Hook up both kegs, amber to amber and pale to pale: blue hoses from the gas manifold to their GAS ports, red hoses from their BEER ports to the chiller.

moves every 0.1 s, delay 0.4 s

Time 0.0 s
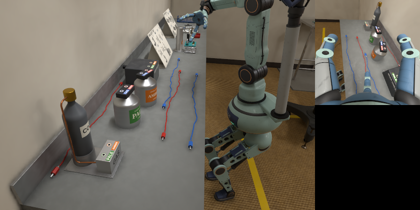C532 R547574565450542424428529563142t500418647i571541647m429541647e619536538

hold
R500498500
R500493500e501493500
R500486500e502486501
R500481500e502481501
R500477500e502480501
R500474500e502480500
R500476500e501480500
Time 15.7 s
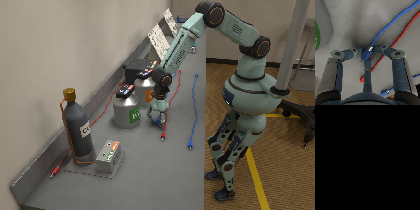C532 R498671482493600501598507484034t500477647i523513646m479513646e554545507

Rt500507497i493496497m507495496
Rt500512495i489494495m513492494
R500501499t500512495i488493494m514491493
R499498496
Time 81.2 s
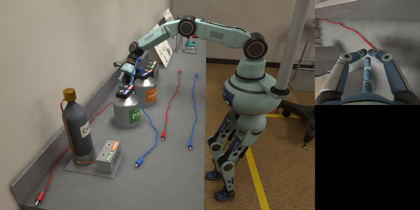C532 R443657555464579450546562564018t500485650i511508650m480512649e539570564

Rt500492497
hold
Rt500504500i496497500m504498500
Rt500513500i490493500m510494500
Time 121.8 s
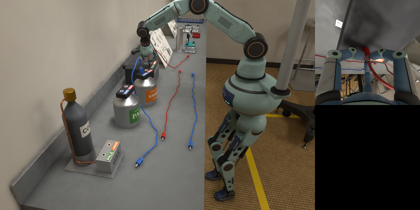C532 R484637602511595530519468593014t500484631i512508630m487508630e551540561

R500494499m497501500
R499493497t500498500i503501501m497501501
R498488492t500499501i503501502
R497475487t500499501m498501502
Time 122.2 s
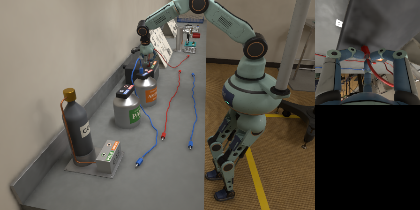C532 R484635602510595530519468593016t500482631i512509630m487508631e552539561

R498461482499500500500m498501501
R503452474496500502500i501500501
R510454465493499504500
R523471457490499505500i501500500
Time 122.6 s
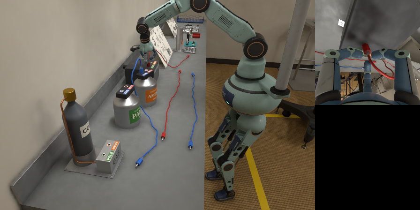C532 R483630600510595530519468593022t500480632i516510632m484510631e552538560

R534493453488499507500
R538508451487499509500
R537516450486498510500
R532520448485498511500
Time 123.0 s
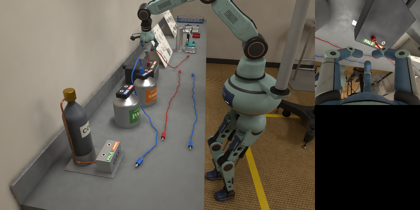C532 R486611587505597524519476595024t500480632i517510633m482510632e560526554

R527522445485498511500
R522523443485498509500
R518524442485498508500
R515525441485498506500
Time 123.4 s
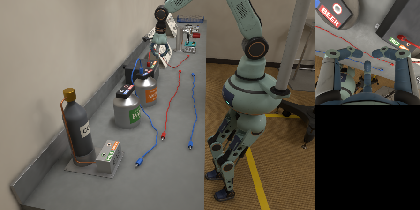C532 R503616562489599502518500598025t500480632i518510632m482510632e581509547

R514525441485498504500
R513524441485498501500
R512525440485497498500
R508524441486496497500
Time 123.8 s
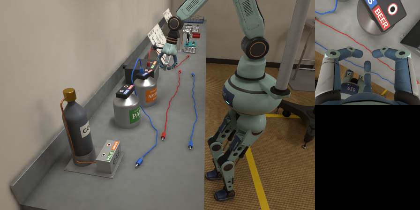C532 R510625539478596483514520597025t500480632i518510632m482510632e586506544

R504525439486496496500
R497525439487496495500
R490524440487497494500
R484525442488497495500
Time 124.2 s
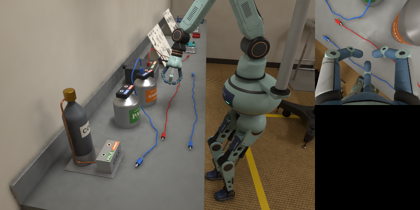C532 R515635513479591463510539591025t500480632i518510632m482510632e581509539

R481526445489497496500
R483528454490498498500
R488527466492499499500
R494522479495500500500
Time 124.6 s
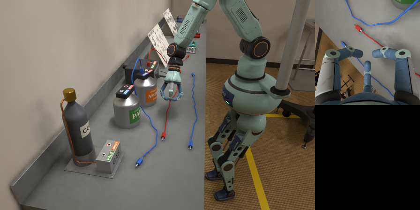C532 R513645486488584446509555583025t500480632i518510632m482510632e568519530

R498518489497500501500
R499513494
R499509496499500500500
R500506498
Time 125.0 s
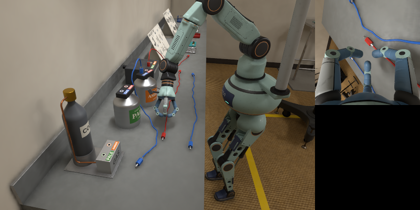C532 R507656468493577436508564576025t500480632i518510632m482510632e556534521

R500503499
hold
hold
R499504493501502500500t500497500i502501500m498501500
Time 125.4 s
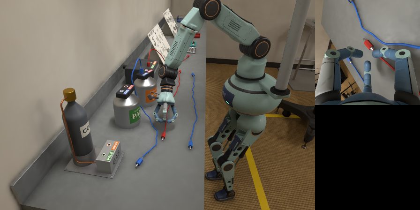C532 R506661465493575435508566575025t500480632i518510632m482510632e553539519

R498508485502503500500
R497511479504505499500
R496512477505507499500i501501500
R497513481504505500500
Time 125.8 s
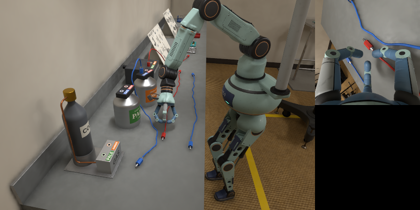C532 R506661465493575435508566575025t500480632i518510632m482510632e552540519

R498514487
R499512494
R500509499500500500500
R504505499500498500500
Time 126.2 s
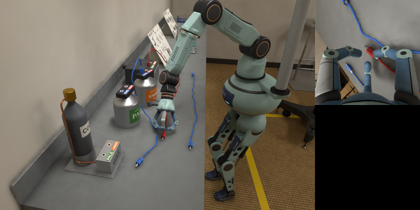C532 R504666456489579440515561578029t500477632i520511632m480511632e553543512

R507501498500496500500
R511500498500495500500
R513500498500494500500
R511500498500494500500
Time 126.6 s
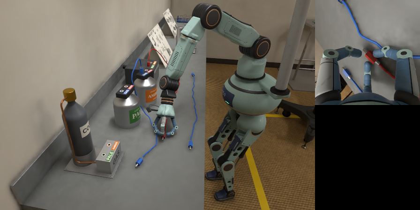C532 R504671453489580441515560578030t500477632i520512633m480511632e552547509

R508499498500495500500
R503494499
R498489502t500501500
R497488510498500500500t500504499i496497498m504497498
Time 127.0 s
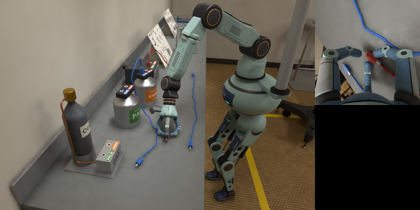C532 R509671452493580440509560579030t500477632i520512633m480512632e552547508

R498489517496500500500t500501500i500499500m500499500
R499492519496500500500t500504498i494497497m505497497
R500497517496500500500t500499501i500500501m499501501
R501499513t500503499i495497498m505498498
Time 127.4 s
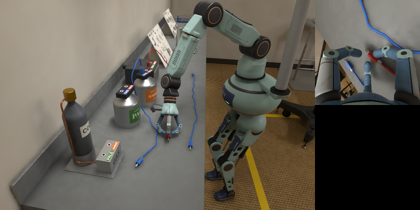C532 R510668453495580440506561579030t500477632i520512633m480511632e553545509

R501499508499500500500t500499501i501500501m499501501
R501499505i501501501m499501501
R500500503t500499501m498501502
R500500502
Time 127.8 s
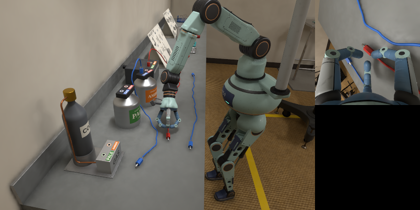C532 R510665460495576435506565576023t500480632i516509631m483510631e552542515

hold
hold
hold
R500507497500498500500t500502499i498499499m502499499
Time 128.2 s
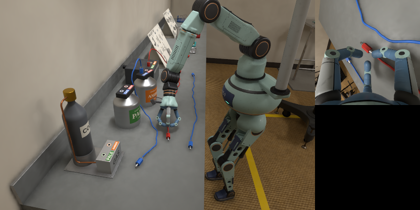C532 R510665462495575435506566575024t500480632i517510632m483510632e552542516

R500514494500496500500t500506497i494496496m507496496
R500518493500496500500t500503499i497498499m503498498
R500516493t500505498i494496497m507496496
R501513495500499500500t500498502i503501503m497501503
R500509497m497502503
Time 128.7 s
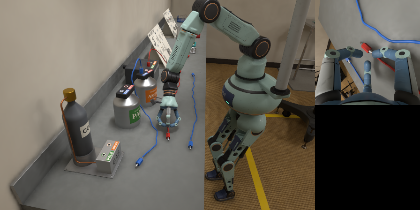C532 R510666462495576435505566575024t500480632i517510632m483510633e551543516

R500505495
R500504492i497499501m503499501
R500504491
R500504492
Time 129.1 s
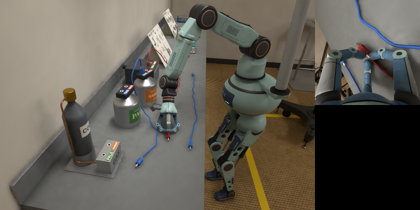C532 R510672459498576435502565576012t500485631i512507630m488507630e549549514

R500505495t500503499i497500498m502500498
R500506497t500508496i492498494m508497494
R500507498t500512494i487495490m513495490
R500507498t500512493i486494489m514494489
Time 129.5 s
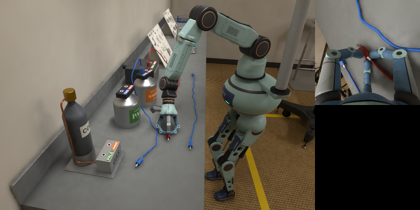C532 R510673457498576435502565576016t500481632i514506633m486506633e549550512

R500503498t500511494
R500499498
R500494498t500507497
R500489499
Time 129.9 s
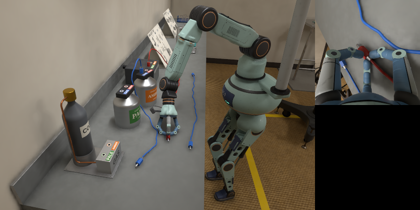C532 R510673456498576435502565576015t500482631i513506632m487506632e549550512

R500484500t500504500m515493488
R499480500
R499477500
R500477500i485493488
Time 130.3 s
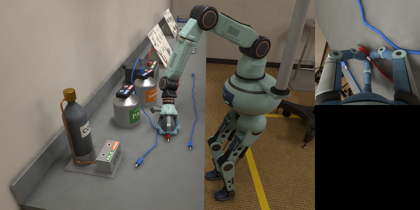C532 R510671456498576435502565576012t500488628i513507632m486507633e550548512

R500479500
R500483500
R500489500
R500493500
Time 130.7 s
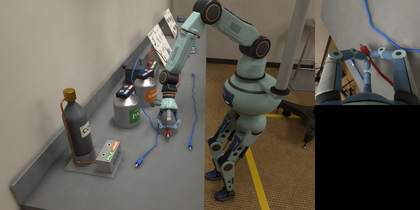C532 R510662456498576435502565576013t500487629i513507632m487507633e552543513

hold
R500499500
hold
hold
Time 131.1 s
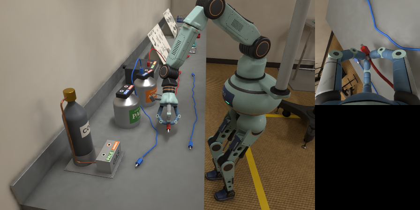C532 R510656456498576435502565576013t500487630i513507632m487507633e556538514

hold
Ri485494488m516494487
hold
R500499500
R502494502
R504486505501499501500
R511481515503499502500
R519480526506499503500
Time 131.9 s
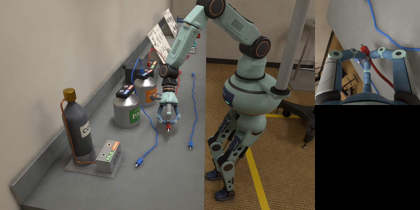C532 R510655456498576435502565576013t500487630i513507632m487507633e556537514

R526480535508499505500
R531480541509499507500
R532480545510499508500
R530479547510498509500
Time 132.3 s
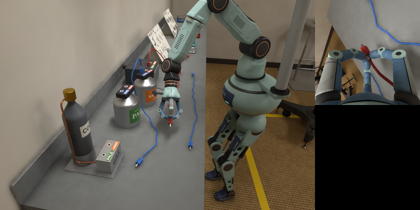C532 R513649461497578437500563578013t500487630i513507632m487507633e559532517

R524478548511498509500i484495488m516495487
R517476550512499509500
R507475550513498508500
R498473550514497506500
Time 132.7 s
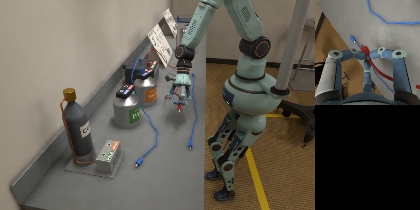C532 R528639482487585448491551586013t500487630i513507632m487507633e578513527

R490472549515497503500
R485472549516497501500
R478473545516497499500
R472472543517497496500m514493489
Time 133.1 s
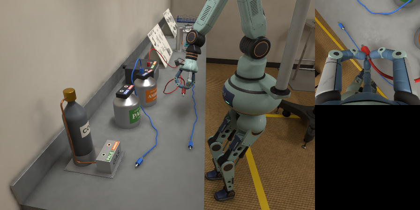C532 R532630501478589461484536592013t500487630i513507632m487507632e591504534

R465474540518497493500m513493490
R459477534518496492500t500509495i491492494m509492495
R453479527518496491500
R449481521517497491500i491492493
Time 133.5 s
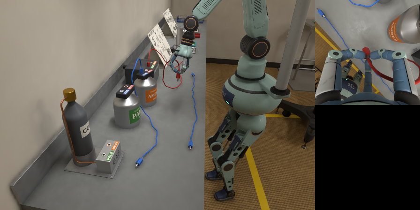C532 R524618521479596481479515597008t500486631i509507630m492507629e601500539

R445484518516497491500t500511494i490492492m510493493
R445487518515497492500i489492491
R454496515512497494500
R464506512509498496500t500511493i488492490m511492491
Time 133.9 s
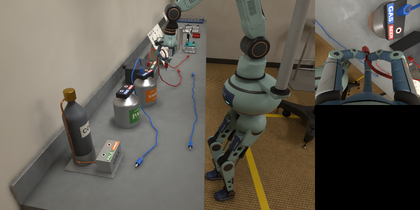C532 R504607537493599507474491596005t500487632i507506631m493505630e585507538

R478513507506499498500
R490515503504499500500
R498512501
R500508500
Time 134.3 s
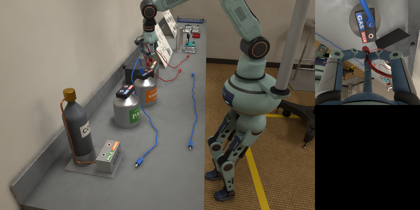C532 R486604543502597523469479593004t500487633i507506632m493505631e569518536

R500506500
R500504500
hold
hold
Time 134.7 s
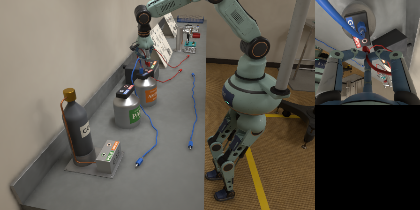C532 R482609545503596527468475591004t500487633i507506632m493505631e562524535

hold
R500500501498500502500
R500500502495500504500
R500499504492500505500
R500499504490500506500
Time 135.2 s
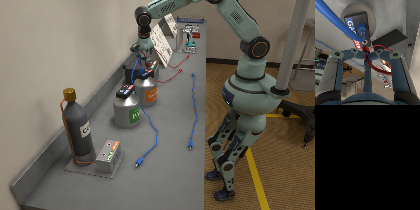C532 R482610545503596527468475591004t500487633i507506632m493505631e562524535

R501499503489500506500
R501499502490500506500
R500500502493500505500
R500501501495500504500
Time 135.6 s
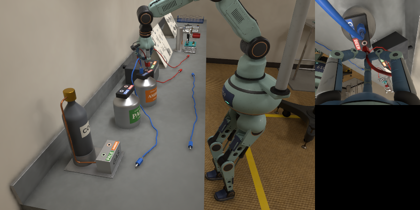C532 R482610545498598521469480593004t500487633i507506632m493505631e564522537

R500501501496500502500
R500500501497500501500
R500501500
R500502500
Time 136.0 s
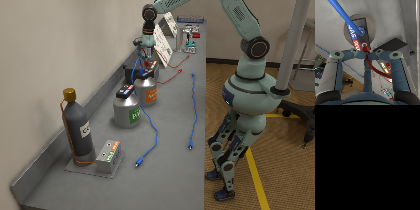C532 R482610546490599507470490595004t500487633i507506632m493505631e568518541

hold
R500500500
hold
hold
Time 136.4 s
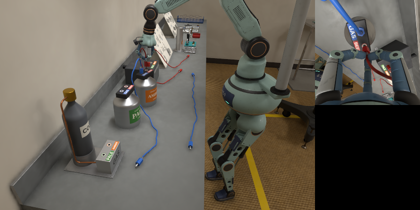C532 R482611546487599503470494595004t500487633i507506632m493505631e569517542

hold
R500501500499500501500
R500503500
R501504500
R500505500
R500506500
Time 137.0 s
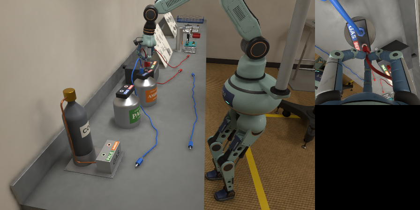C532 R482611546487599502470494595004t500487633i507506632m493505631e569517542

R500506500
R500506500
R500507500
R500508500
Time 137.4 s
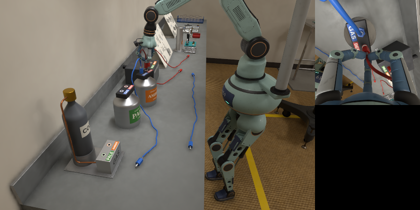C532 R482613546487599502470494595004t500487633i507506632m493505631e569517542

R500509500
R500509500
R500510500
R500512500
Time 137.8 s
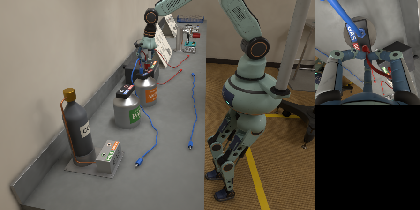C532 R482615546487599502470494595004t500487633i507506632m493505631e568518542

R500513500
hold
hold
hold
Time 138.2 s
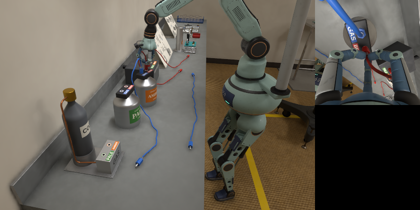C532 R482616546486599501470494595004t500487632i507506632m493505630e568518542

R500502501t500512493m511492492
R500498501500500500500t500507495i493494493m506495495
R500495501500500501500t500499498i502500498m497501500
R500494500t500493500i510504501m490505502
R500493500t500492500i511505501m488506502
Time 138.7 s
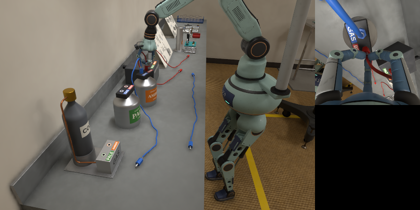C532 R482617546486599501470494595004t500487632i508506631m493505630e568518542

R500493499t500493501i510505502
R501492496i504502501m495502501
R502488492t500499500
R505474488
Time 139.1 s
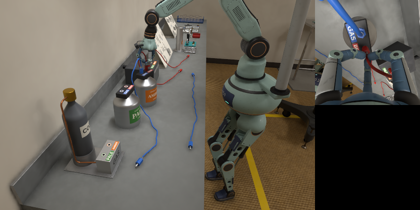C532 R482616546485599501470494595008t500486632i509506631m491506630e569518542

R508459487501498500500
R514450495503494500500t500501500
R520452507506490500500
R526471528509487500500
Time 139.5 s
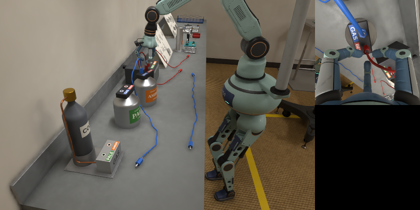C532 R482612544485599501470494595026t500479633i518510633m482510632e571516541

R530491548511484500500
R530505557513483501500
R530511560515483501500
R530513559517482501500
